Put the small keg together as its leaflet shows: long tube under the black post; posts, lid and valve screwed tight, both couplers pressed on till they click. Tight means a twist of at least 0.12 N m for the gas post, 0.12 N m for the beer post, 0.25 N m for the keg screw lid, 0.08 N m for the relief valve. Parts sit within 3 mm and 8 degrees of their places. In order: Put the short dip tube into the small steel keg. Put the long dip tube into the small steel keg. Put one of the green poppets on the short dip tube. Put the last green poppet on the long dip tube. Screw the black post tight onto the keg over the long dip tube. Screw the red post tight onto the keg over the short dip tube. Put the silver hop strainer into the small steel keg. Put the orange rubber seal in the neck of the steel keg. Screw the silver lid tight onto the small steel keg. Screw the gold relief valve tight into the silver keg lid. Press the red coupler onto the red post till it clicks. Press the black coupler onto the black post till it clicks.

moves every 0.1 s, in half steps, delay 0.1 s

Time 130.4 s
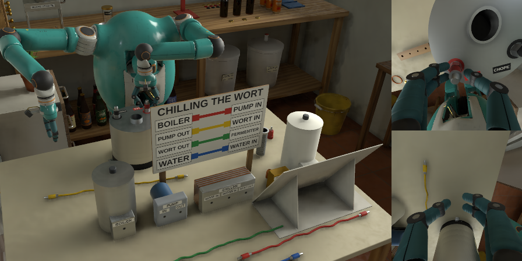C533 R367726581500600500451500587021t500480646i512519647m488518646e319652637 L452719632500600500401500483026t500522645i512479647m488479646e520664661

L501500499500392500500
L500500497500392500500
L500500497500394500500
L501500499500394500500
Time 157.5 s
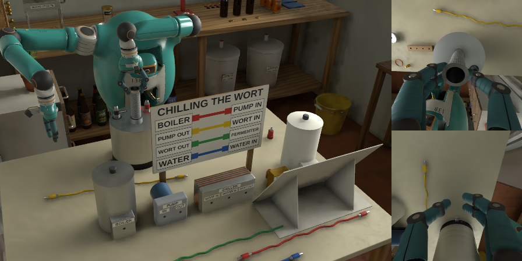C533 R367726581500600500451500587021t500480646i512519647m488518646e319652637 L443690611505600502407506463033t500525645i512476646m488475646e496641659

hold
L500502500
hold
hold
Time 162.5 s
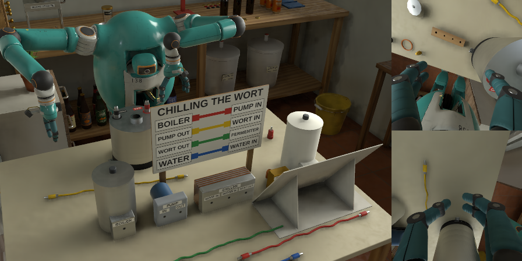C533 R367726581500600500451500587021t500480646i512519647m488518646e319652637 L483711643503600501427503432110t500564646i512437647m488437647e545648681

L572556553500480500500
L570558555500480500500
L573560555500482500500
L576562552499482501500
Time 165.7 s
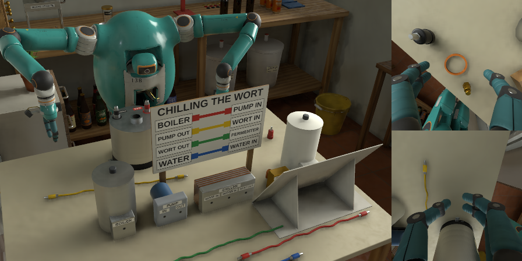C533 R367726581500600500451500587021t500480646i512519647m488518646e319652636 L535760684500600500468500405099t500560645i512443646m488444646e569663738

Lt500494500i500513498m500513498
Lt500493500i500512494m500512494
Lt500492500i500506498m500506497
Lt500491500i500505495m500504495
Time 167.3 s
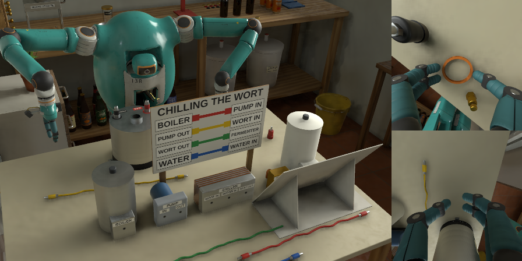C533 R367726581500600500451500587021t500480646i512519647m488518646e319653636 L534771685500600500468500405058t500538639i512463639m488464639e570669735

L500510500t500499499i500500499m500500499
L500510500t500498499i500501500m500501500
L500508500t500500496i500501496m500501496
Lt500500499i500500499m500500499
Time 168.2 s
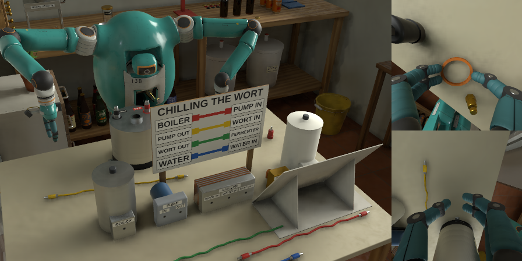C533 R367726581500600500451500587021t500480646i512519647m488518646e319652636 L534773685500600499468499405051t500535635i512467636m488467635e570670734

Lt500497499
Lt500497499
Lm500502499
Lt500497499i500502499
Lm500502499
Lt500497499m500502499
Li500501499
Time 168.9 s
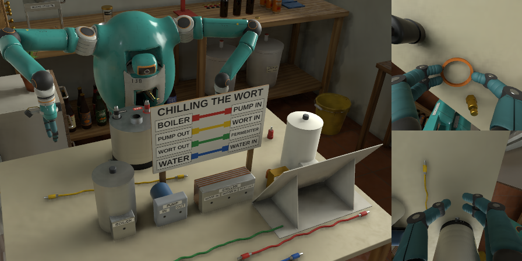C533 R367726581500600500451500587021t500480646i512519647m488518646e319652636 L534773685500600499468499405050t500535633i512468633m488468633e570670734

Lm500502499
L501502501i500502499
Lt500496499i500502499m500502499
L501500501
L501498501
L500492500t500496499m500502499
L500488500i500502499
L500474500500498500500
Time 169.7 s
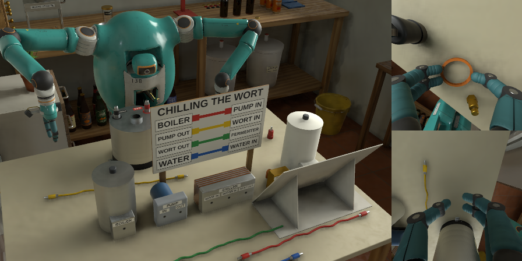C533 R367726581500600500451500587021t500480646i512519647m488518646e319652636 L534773685500600500468500405048t500533633i512468633m488468632e570670734

L497450500500496500500
L489426494500494500500t500496498i500503499m500503499
L478412482500494500500t500495498i500504499
L460414469501490501500m500504499
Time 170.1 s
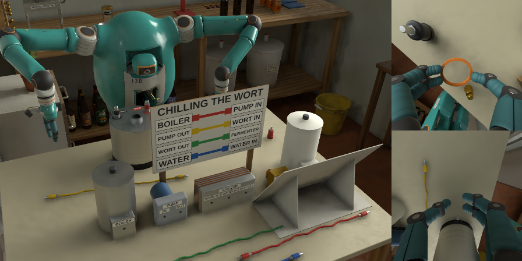C533 R367726581500600500451500587021t500480646i512519647m488518646e319652637 L534762685500600499471500404048t500533632i512468632m488468632e569664738

L444426454501484501500t500494497i500505498m500504498e496484449
L433438445500482500500m500505498e493492422
L430442442501484499500e489494412
L427444442501486501500e483496409
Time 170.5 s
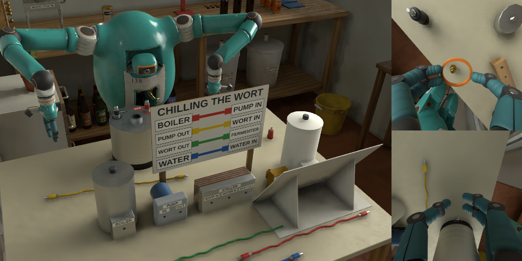C533 R367725581500600500451500587021t500480646i512519647m488518646e319652637 L523746676500600499481499402048t500533632i512468632m488468632e568660728

L424444442500486500500e476492407
L421448445500486500500e469490406
L423444444500486500500e462482410
L426444444501486501500e458480414
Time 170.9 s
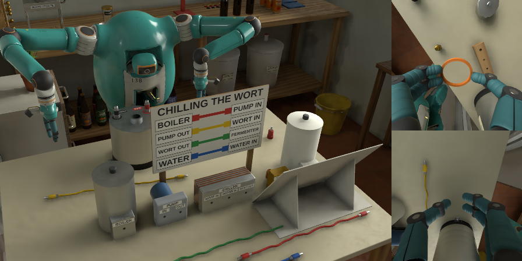C533 R367725581500600500451500587021t500480646i512519647m488518646e319652637 L507734663501600500492500400048t500534632i512468632m488468632e564658708

L428440444500486500500
L430442442500486500500
L431444441499486501500
L428446441499486501500
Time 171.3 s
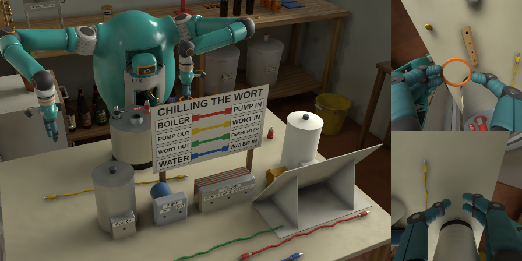C533 R367726581500600500451500587021t500480646i512519647m488518646e319652637 L491721651501600500502500400048t500534632i512468632m488468632e554653690

L426444441499486501500
L423446441500486500500
L420450443500484500500
L418460445500484500500
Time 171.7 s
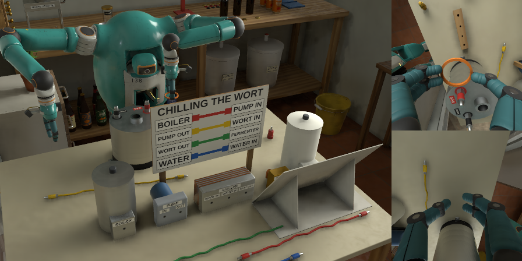C533 R367726581500600500451500587021t500480646i512519647m488518646e319652636 L476709638500600500513500401048t500534632i512468632m488468632e540648676

L420468441499486501500e414478455
L420480438499488501500
L417494435497486500500
L420520438499484499500
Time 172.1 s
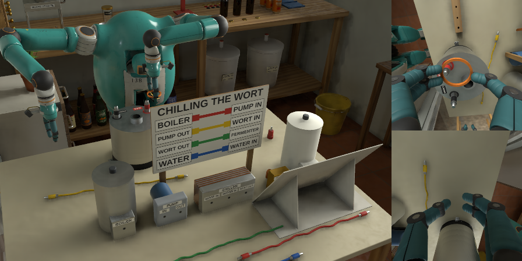C533 R367725581500600500451500587021t500480646i512519647m488518646e319652637 L458702625500600501523501403048t500534632i512468632m488468632e521644665

L431550444499484501500
L452566457499486501500
L478568479497490500500
L495552494497494500500
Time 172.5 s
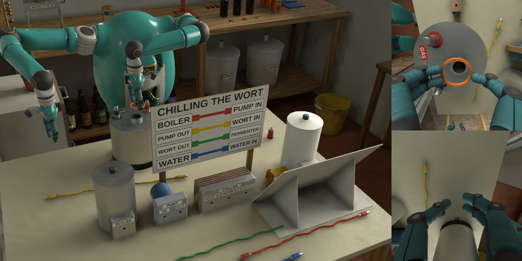C533 R367726581500600500451500587021t500480646i512519647m488518646e319652636 L444710613500600501534501406048t500534632i512468632m488468632e503649658

L500528500
L501510499
hold
hold
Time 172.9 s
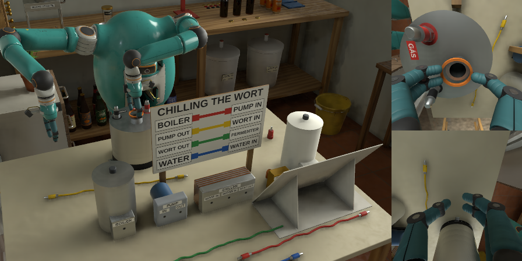C533 R367726581500600500451500587021t500480646i512519647m488518646e319652637 L443718612500600500537500407048t500534632i512468632m488468632e503653657

hold
L500502500
L497506497
L497508497
L499508499
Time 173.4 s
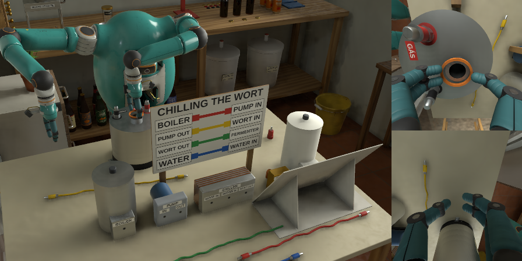C533 R367726581500600500451500587021t500480646i512519647m488518646e319652637 L443718612500600500537500407048t500534632i512468632m488468632e502654657

L500508500
L500508500
L500506500
L500506500
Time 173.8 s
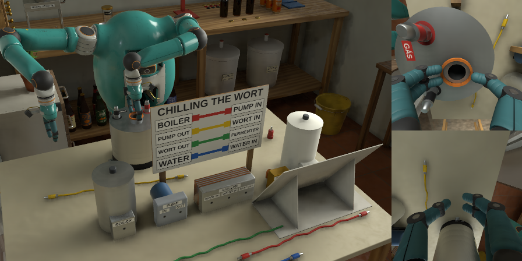C533 R367726581500600500451500587021t500480646i512519647m488518646e319652637 L443720611500600500537500407048t500534632i512468632m488468632e502654656

L500508500
L501512499
L500516500
L500500500500500500500
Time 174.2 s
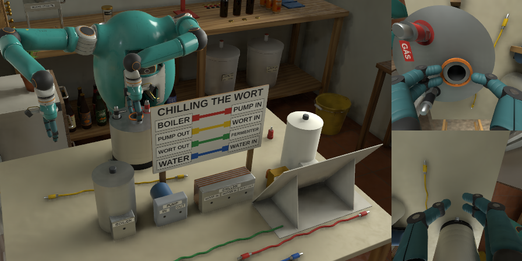C533 R367726582500600500451500587021t500480646i512519647m488518646e319652637 L443721611500600499537499407049t500533630i512467632m488468632e502655656

hold
hold
hold
hold
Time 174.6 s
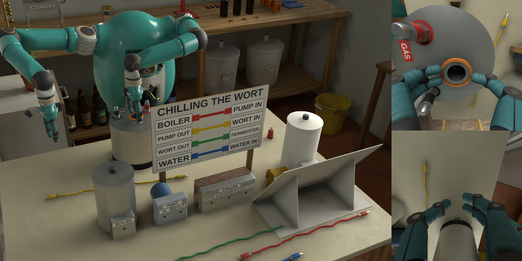C533 R367726581500600500451500587021t500480646i512519647m488518646e319652636 L443721611500600499537499407049t500533630i512467632m488468632e503655656

hold
hold
L500498500
L500496500
L500494500
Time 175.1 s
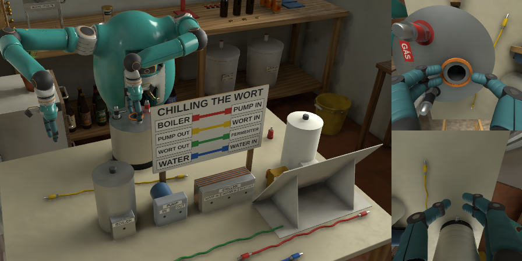C533 R367726581500600500451500587021t500480646i512519647m488518646e319652637 L443721611500600499537499407049t500533631i512467632m488468632e502655656

hold
L500500500
L501504499
L501508499
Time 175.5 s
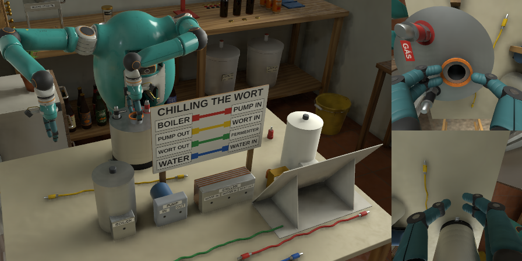C533 R367726581500600500451500587021t500480646i512519647m488518646e319652637 L443720611500600499537499407049t500533631i512467632m488468632e503654656

L501508499
L500508500
L499510499
L499514501
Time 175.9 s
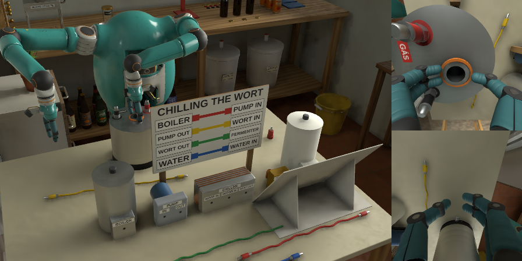C533 R367726581500600500451500587021t500480646i512519647m488518646e319652637 L443722611500600499537499407049t500533631i512467632m488468632e503655656

L499514501
L499514501
L499512501
hold
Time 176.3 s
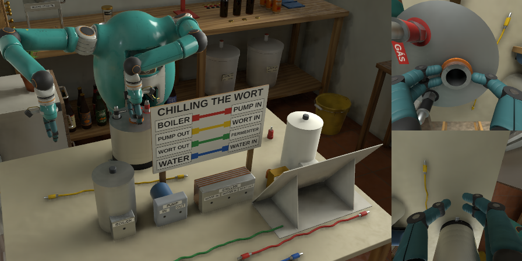C533 R367726581500600500451500587021t500480646i512519647m488518646e319652637 L443725611500600499537499407049t500533631i512467632m488468632e502657656

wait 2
Lt500496499i500503499m500503499
Lt500499500i500501500m500501500
Lt500501501i500498502m500498502
Lt500502503i500497503m500497503
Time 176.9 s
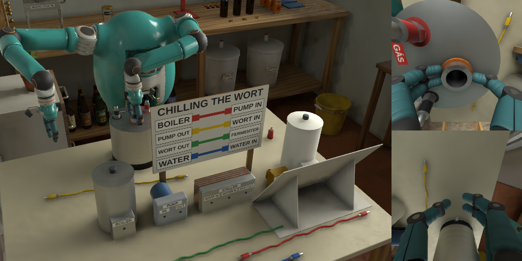C533 R367726581500600500451500587021t500480646i512519647m488518646e319652637 L443725611500600499537499407049t500534631i512468632m488468632e502657656

hold
Lt500502502i500499502
L501500499t500503504i500497504m500497504
Lm500497504
L501498499t500503504i500496506m500496506
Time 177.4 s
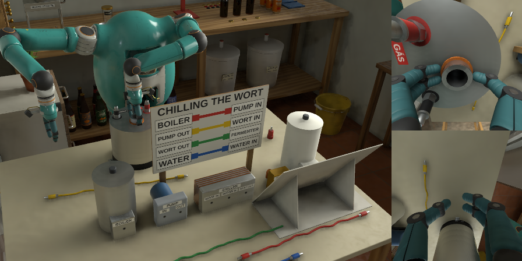C533 R367726581500600500451500587021t500480646i512519647m488518646e319652637 L443725611500600499537499407055t500537635i512464636m488464635e502657656

L503498500t500503503i500496505m500496505
L501500501m500496504
L501502501501500499500i500496503
Lm500496502
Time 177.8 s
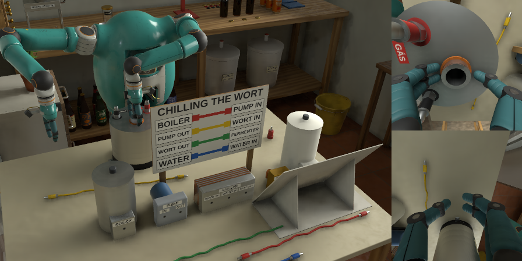C533 R367726581500600500451500587021t500480646i512519647m488518646e319652636 L443724611500600499537499407061t500540639i512462641m488462641e503657656

L499506501500500500500i500496502
Lt500501500
L499490501t500501501i500496501
L499458501
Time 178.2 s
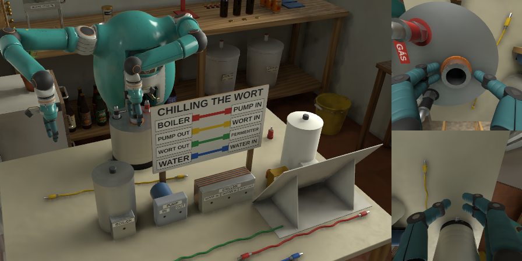C533 R367726581500600500451500587021t500480646i512519647m488518646e319652636 L443724611500600500537500407063t500540639i512461642m488460642e502657656

L501422501t500508506i500491504m500492504
L508402500t500513505i500486504m500486504
L532416505t500518504i500484503m500481503
L567454516i500486501m500486501
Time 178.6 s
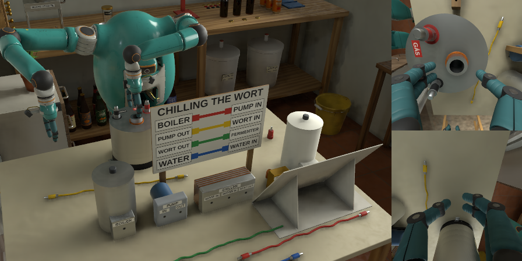C533 R367725581500600500451500587021t500480646i512519647m488518646e319652637 L444710611500600500537500407080t500548644i512451646m488451646e503649658

L595486526t500511500
L607500529
L604508529t500504500
L602524528
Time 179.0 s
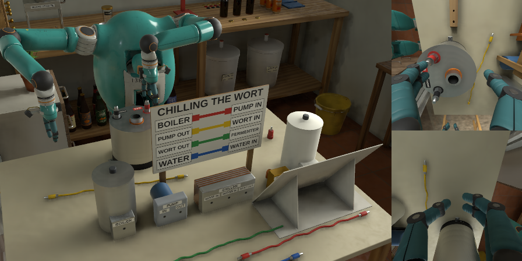C533 R367726581500600500451500587021t500480646i512519647m488518646e319652637 L462704616500600499537499407108t500562645i512437647m488438647e520645664

L601540526
L598552523
L593556523
L591556524
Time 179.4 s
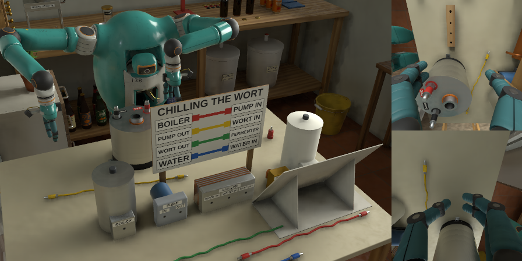C533 R367726581500600500451500587021t500480646i512519647m488518646e319652637 L483711623500600500537500407110t500564645i512437647m488438647e538650674

L590554526
L591554530
L592556529
L590558529
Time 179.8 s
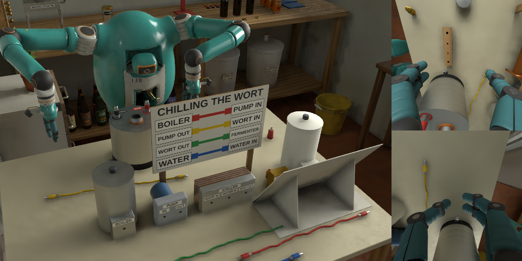C533 R367726581500600500451500587021t500480646i512519647m488518646e319652637 L502723629500600500537500407110t500564645i512437647m488438647e551656685

L588560527e539520554
L590560526e534518554
L591558524e529520552
L594560522
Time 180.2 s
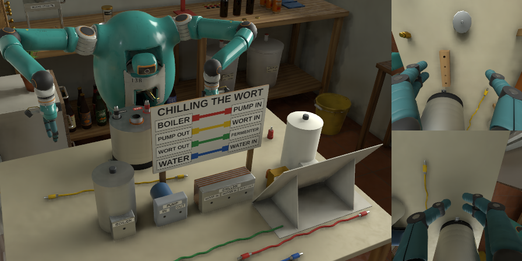C533 R367726581500600500451500587021t500480646i512519647m488518646e319652637 L522736635500600500537500407110t500564645i512437647m488438647e559661697

L587560520
L577552518
L558538515
L529522511
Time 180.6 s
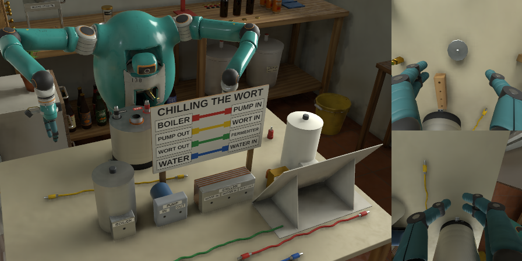C533 R367726581500600500451500587021t500480646i512519647m488518646e319652637 L540748640500600500537500407110t500564645i512437647m488438647e564666707

L508508503
hold
hold
hold
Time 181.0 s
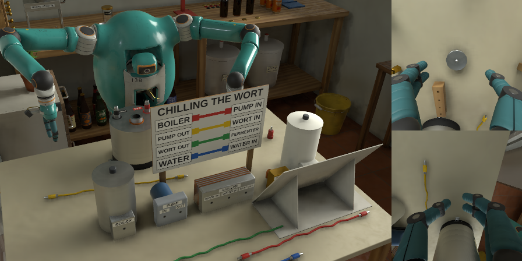C533 R367726581500600500451500587021t500480646i512519647m488518646e319652637 L544751641500600500537500407110t500564645i512437647m488438647e565667708

Lm500499500
Lt500503501i500497500m500496500
Lt500507501i500493500m500493500
Lt500508501i500491500m500491500
Lt500508500i500492500m500492500
Lt500504499
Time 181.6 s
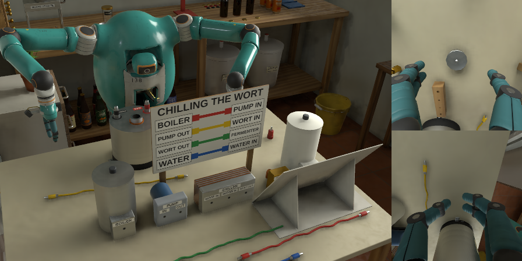C533 R367726581500600500451500587021t500480646i512519647m488518646e319652637 L544751641500600500537500407123t500571646i512430647m488431647e565667708

Lt500502499
hold
hold
L500512500500490500500t500493500i500508500m500508500
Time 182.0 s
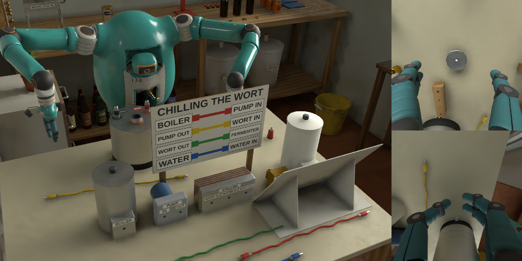C533 R367726581500600500451500587021t500480646i512519647m488518646e319652637 L544751641500600500537500407126t500575646i512426647m488426647e565667708

L500524500500480500500t500488500i500512500m500512500
L500530500500478500500t500488500m500511500
L500524500500482500500t500491499i500510499m500510499
L501518501500488500500t500493499i500510499m500510499
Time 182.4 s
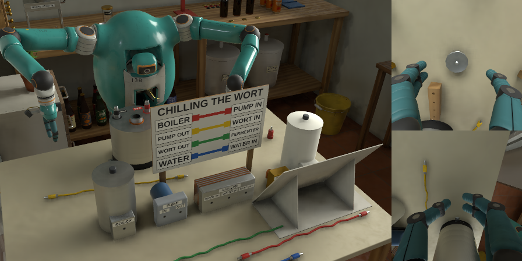C533 R367726581500600500451500587021t500480646i512519647m488518646e319652637 L544755641500600500547500412111t500564646i512437647m488437647e564669708

L501510501500492500500t500495500i500511500m500511500
L500504500t500494500i500510500m500505500
Lt500494500i500505500m500505500
Lt500492500i500504500m500504500
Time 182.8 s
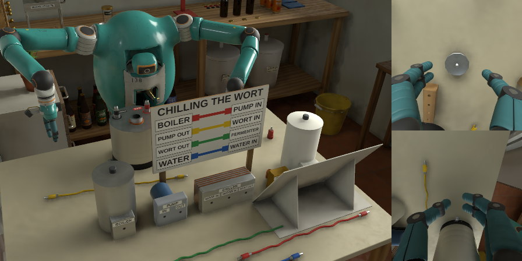C533 R367726581500600500451500587021t500480646i512519647m488518646e319652637 L544758641500600500553500415092t500557645i512448647m488448647e564671707

L500500500t500501500m500503500
Lt500498501i500506500m500507500
Lt500498500i500501500m500501500
L500504500i500502500m500503500
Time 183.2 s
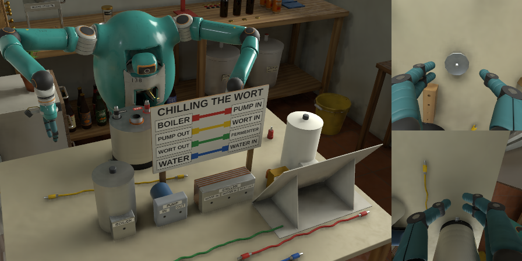C533 R367726581500600500451500587021t500480646i512519647m488518646e319652637 L544758641500600500553500415084t500553646i512452647m488452647e564671707

L499522501t500497500i500498500m500498500
L497540500m500499500
L497546500t500499500
L500540500
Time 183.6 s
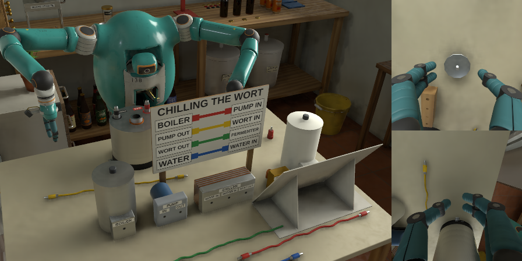C533 R367726581500600500451500587021t500480646i512519647m488518646e319652637 L544762641500600500553500415080t500550646i512453647m488453647e564673706

L500526500
L501514501
hold
hold
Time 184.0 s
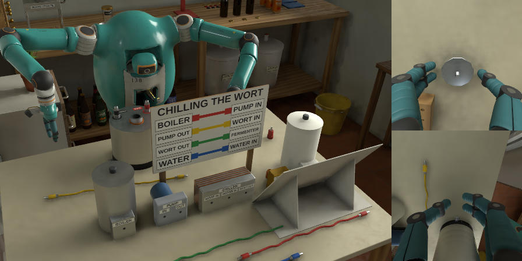C533 R367726581500600500451500587021t500480646i512519647m488518646e319652637 L544768641500600500553500415079t500549646i512453647m488453647e563676705

Lt500496500i500504500m500504500
Lt500488500i500512500m500512500
hold
Lt500491500i500512500m500512500
Lt500493500i500506500m500506500
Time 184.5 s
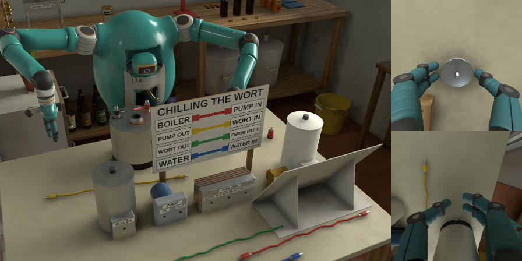C533 R367726581500600500451500587021t500480646i512519647m488518646e319652637 L544768641500600500553500415062t500540646i512461647m488461647e563676705

Lt500497500i500502500m500502500
Lt500493498i500504499m500503499
Lt500488497i500508498m500507498
Lm500508498
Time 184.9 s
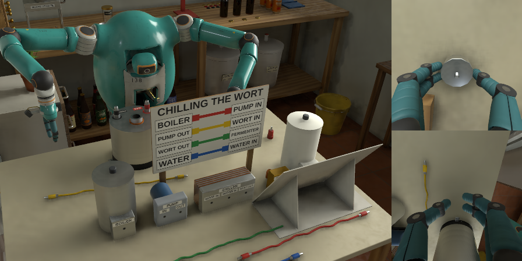C533 R367726581500600500451500587021t500480646i512519647m488518646e319652637 L544768641500600500553500415054t500537646i512465647m488466647e563676705

Lt500487497i500512498m500511498
Lt500487498
Li500512498
hold
L499496501
L494476500
L486452497e503468500
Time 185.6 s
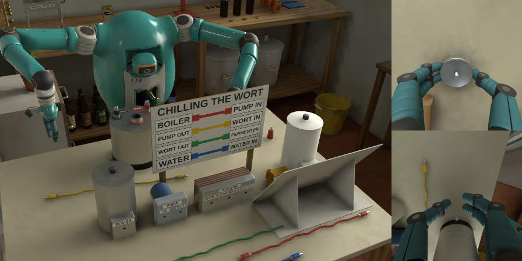C533 R367726581500600500451500587021t500480646i512519647m488518646e319652637 L544768641500600500553500415052t500535645i512466646m488467646e563676705

L462440489500492500500
L440440482500486500500
L424436478500482500500
L419436480500482500500
